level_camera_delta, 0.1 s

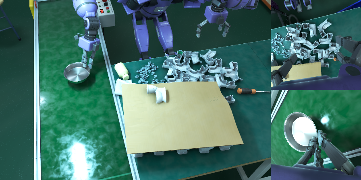R -275 1102 1087, -22 93 -30, 55 38 75, 2. L 419 933 1154, 0 100 0, 97 0 23, 128. Camera 1185, 1 78 63, 100 -1 0

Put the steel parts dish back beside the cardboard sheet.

R523468488498495501498 L500500500
